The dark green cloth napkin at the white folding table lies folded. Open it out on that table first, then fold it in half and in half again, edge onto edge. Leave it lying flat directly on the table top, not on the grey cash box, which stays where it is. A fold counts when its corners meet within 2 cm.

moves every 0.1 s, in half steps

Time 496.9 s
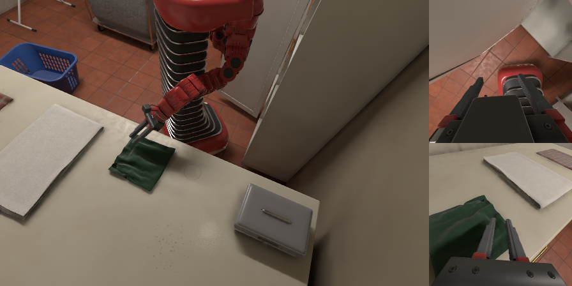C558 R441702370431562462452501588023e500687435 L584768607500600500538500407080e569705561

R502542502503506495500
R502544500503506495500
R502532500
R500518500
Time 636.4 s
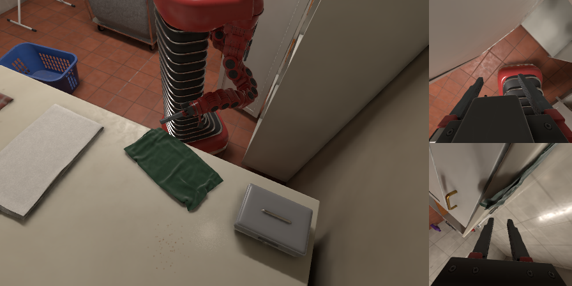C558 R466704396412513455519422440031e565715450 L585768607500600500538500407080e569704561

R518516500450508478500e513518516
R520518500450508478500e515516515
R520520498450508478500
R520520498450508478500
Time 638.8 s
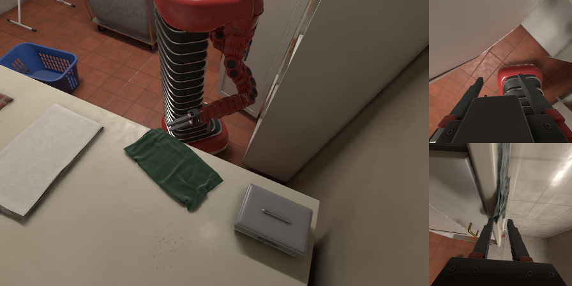C558 R474712395410510457491401496031e569722456 L585768607500600500538500407080e569704561

R470498486e485488477
R468498484e483488477
R466498483e479492478
R468498484e474500481
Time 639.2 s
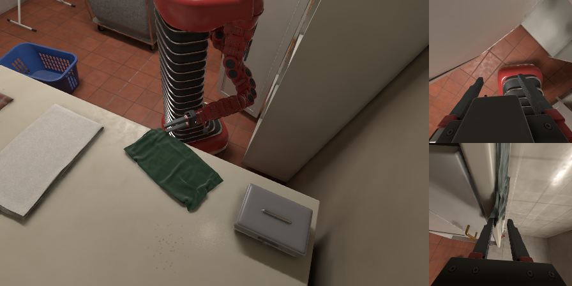C558 R469712392410510457491401496031e566721452 L585768607500600500538500407080e569704561

R475498489e479502486
Re489502494
hold
hold
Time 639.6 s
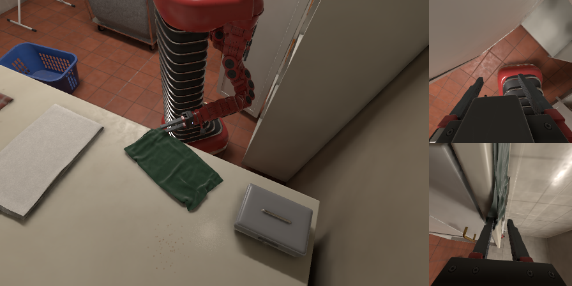C558 R467711391410510457491401496031e563722451 L585768607500600500538500407080e569704561

hold
R498490498500498498500
R497480496
R494474493e495486487
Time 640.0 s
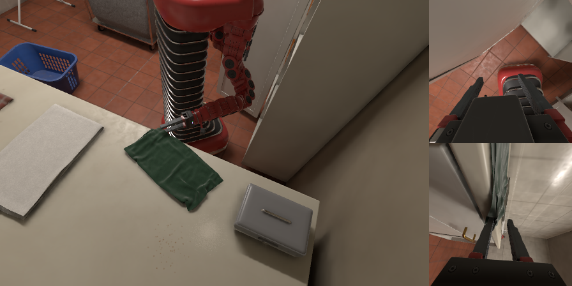C558 R467711391411511456490401496031e563721450 L585768607500600500538500407080e569704561

R489474488e485494485
R482478481e474502481
R479484478e467508480
R479488478e470508484
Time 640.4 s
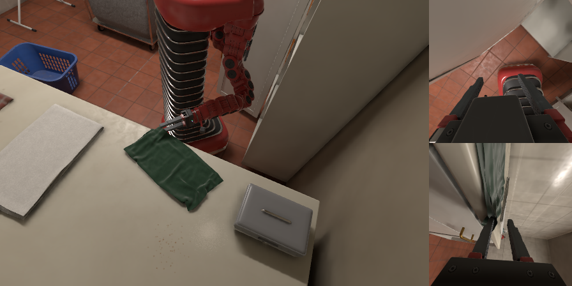C558 R466708390411512457489401494032e562720448 L585768607500600500538500408080e569704561

R479490480498498502500
hold
R479492480
hold
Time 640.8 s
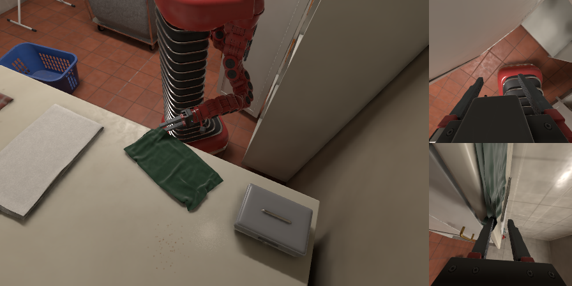C558 R466708390411514457488401492033e561720447 L585768607500600500538500407080e569704561

hold
R485492487
R490494492
R498494498 L498496498
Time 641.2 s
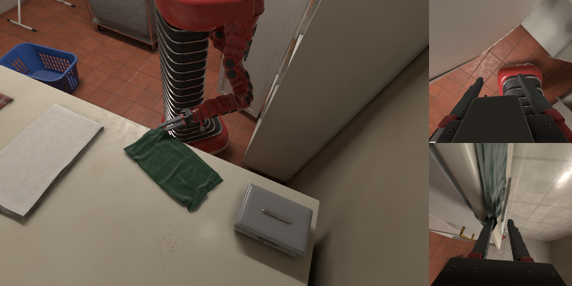C558 R466708390411514457488401492032e561720447 L584768607500600500538500407080e569704561

R501494504
R501490504
R501484504
hold
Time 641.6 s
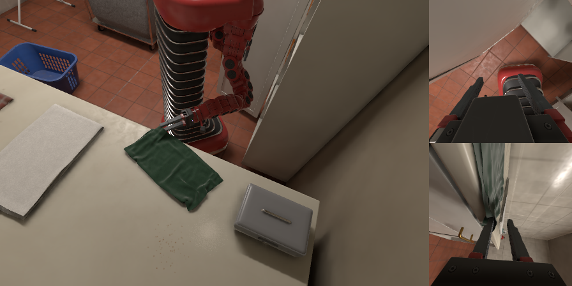C558 R466707390411512456490401494031e561721449 L585768607500600500538500407080e569704561

R501490504
hold
hold
hold
L498498498
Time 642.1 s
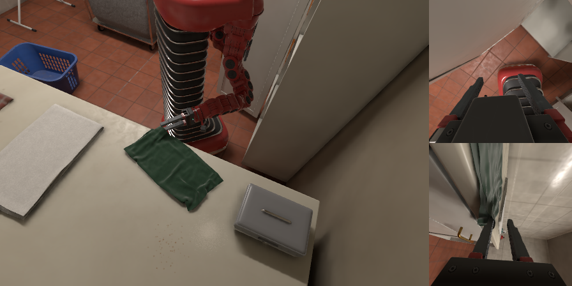C558 R467706390411511456490401495031e562720449 L585768607500600500538500408080e570704561

hold
hold
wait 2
R496498499
R493496495
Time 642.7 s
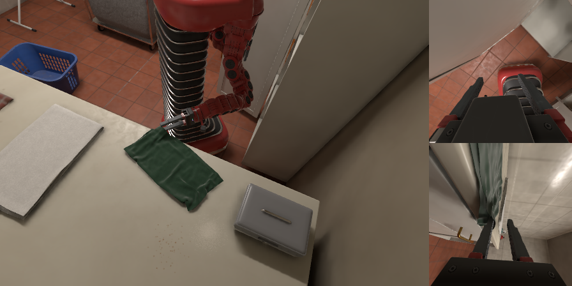C558 R467706390411511456490401495031e562721449 L585768607500600500538500407080e569704561

R490496492
R488496490
R486498491
R486498491
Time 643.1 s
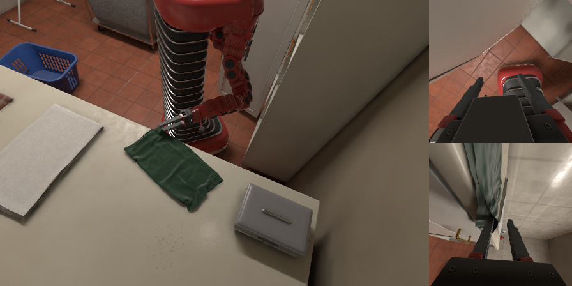C558 R465706389411511456490401495031e560720448 L585768607500600500538500407080e569704561

R486498491
hold
hold
hold
hold
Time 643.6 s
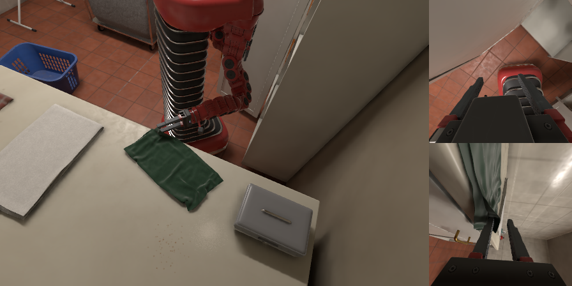C558 R464706388411511456490401495031e559720447 L585768607500600500538500407080e569704561

R495500507
R493500516
R490500522
R491498524
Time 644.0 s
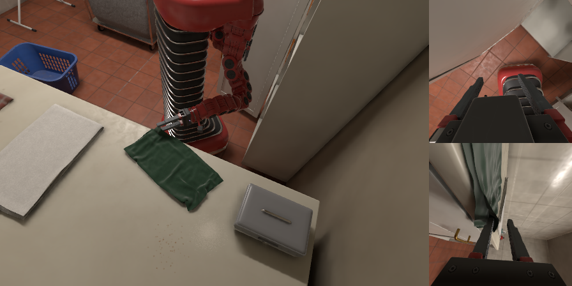C558 R464706389411511455490401495031e559720447 L585768607500600500538500407080e569704561

R492498518
hold
hold
hold
hold
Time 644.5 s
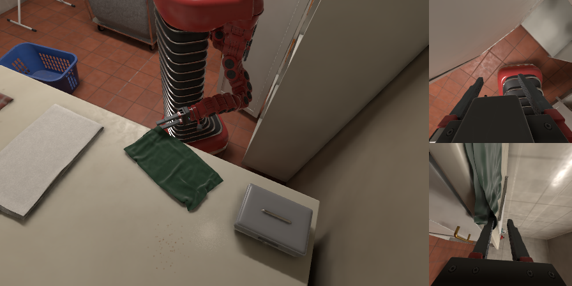C558 R463706391411511456490401495031e559720448 L585768607500600500538500407080e569704561

R498502500500500500494
R498504498
R496508499500500500494
R496508499
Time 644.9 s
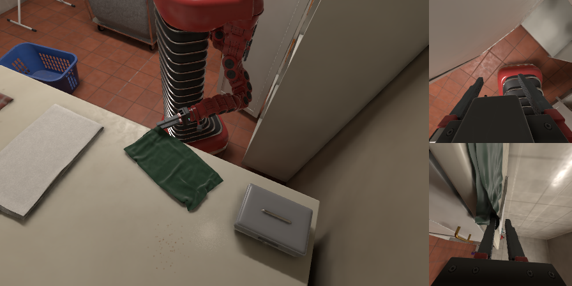C558 R463707391411511456490401495021e559721449 L585768607500600500538500407080e569704561

R496506499500500500494
hold
R496498501500500500495
hold
